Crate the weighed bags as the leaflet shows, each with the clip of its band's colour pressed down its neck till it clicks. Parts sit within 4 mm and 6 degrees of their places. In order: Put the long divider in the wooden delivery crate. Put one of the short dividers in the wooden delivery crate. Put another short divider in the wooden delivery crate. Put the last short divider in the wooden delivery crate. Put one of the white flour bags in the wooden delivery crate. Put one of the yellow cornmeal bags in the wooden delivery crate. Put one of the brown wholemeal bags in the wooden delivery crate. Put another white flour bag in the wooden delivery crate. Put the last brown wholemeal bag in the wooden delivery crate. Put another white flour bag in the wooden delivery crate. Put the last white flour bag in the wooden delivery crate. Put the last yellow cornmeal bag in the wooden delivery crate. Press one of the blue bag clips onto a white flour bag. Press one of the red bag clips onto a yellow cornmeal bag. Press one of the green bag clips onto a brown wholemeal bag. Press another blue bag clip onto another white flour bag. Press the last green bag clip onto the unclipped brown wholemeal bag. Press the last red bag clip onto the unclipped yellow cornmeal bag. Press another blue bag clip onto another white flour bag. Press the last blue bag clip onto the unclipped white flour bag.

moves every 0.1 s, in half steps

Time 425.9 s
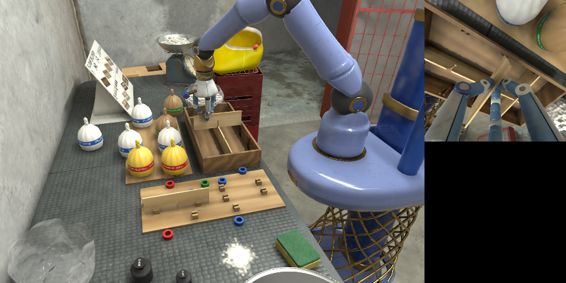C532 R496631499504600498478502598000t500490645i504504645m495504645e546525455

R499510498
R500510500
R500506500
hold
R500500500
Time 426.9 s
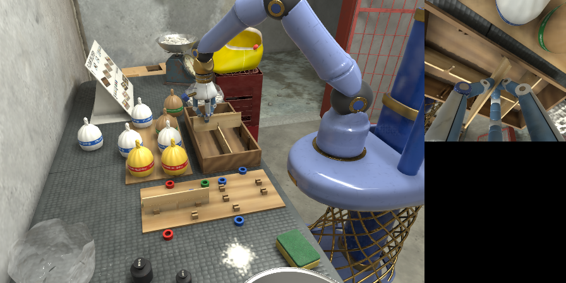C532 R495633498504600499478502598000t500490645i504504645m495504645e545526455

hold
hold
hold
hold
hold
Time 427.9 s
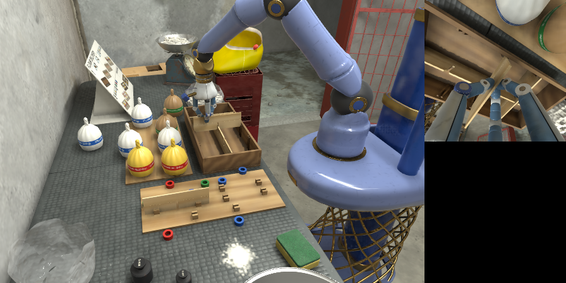C532 R495633498504600499478502598000t500490645i504504645m495504645e545526455

hold
hold
hold
hold
hold
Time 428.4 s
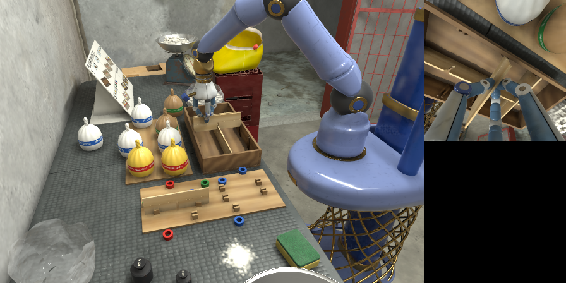C532 R495633498504600499478502598000t500490645i504504645m495504645e545526455

hold
hold
hold
hold
hold
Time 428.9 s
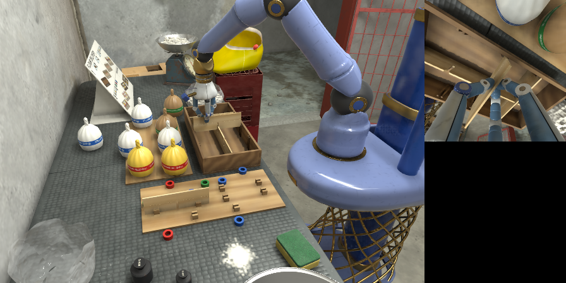C532 R495633498504600499478502598000t500490645i504504645m495504645e545526455

hold
R501508502500498500500
R503516500
R501522502
R500522500
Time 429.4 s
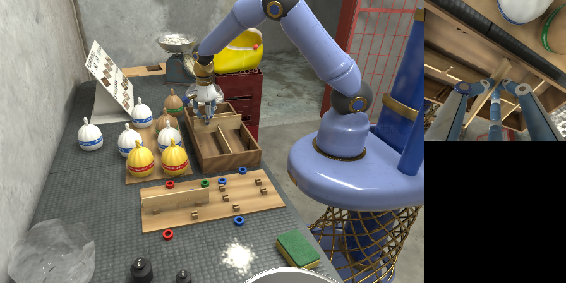C532 R496636499504600499477502597000t500490645i504504645m495504645e544527456

R499526498
R499528498
R500528500501500502500
R503528500
R503522500
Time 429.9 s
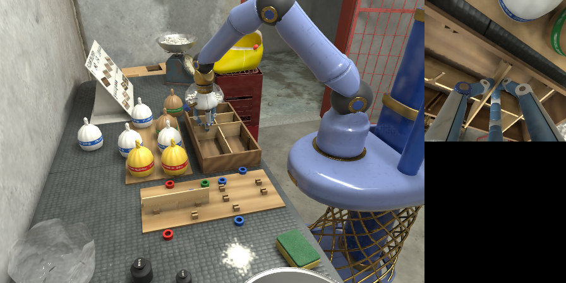C532 R496643499504600499477502597000t500490645i504504645m495504645e541530457

R501514502
R500506500
hold
hold
hold
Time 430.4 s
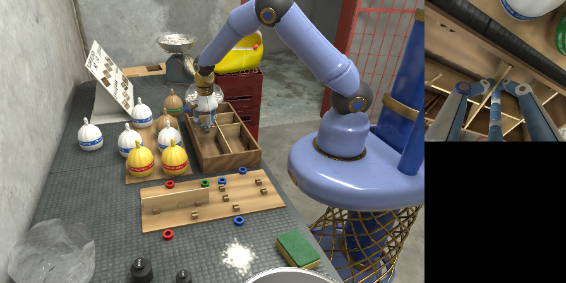C532 R496645499503600499477502597000t500490645i504504645m495504645e540531457

hold
hold
hold
hold
hold
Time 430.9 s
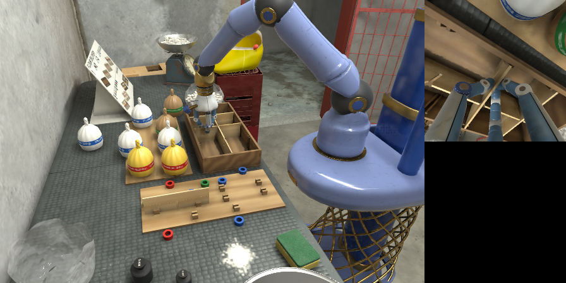C532 R496645499503600499477502597000t500490645i504504645m495504645e540531457

hold
hold
hold
hold
Rt500518489i478487482m522487482
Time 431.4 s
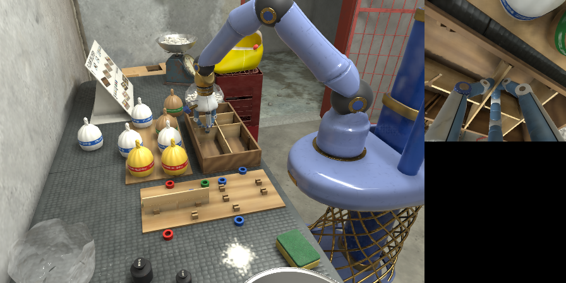C532 R496645499503600499477502597000t500490645i504504645m495504645e540531457

Rt500503499i496497498m504497498
Rt500499500i501500500m499500500
Rt500499500i501501500m499501500
Rt500499499i501501499m499501499
Rt500498499i501501499m499501499
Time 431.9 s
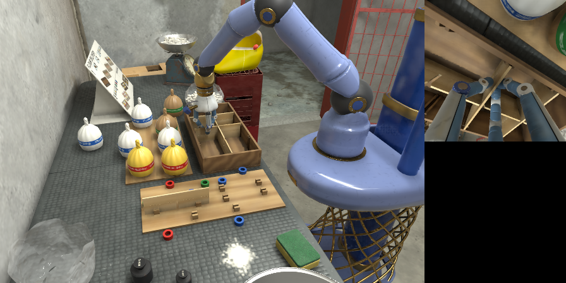C532 R496645499504600499477502597005t500488646i507506646m493506645e540531457

Rt500492500i508504500m493503500
Rt500488500i511505501m490505501
Rt500492501
Rt500497501m493503501
Ri503501501
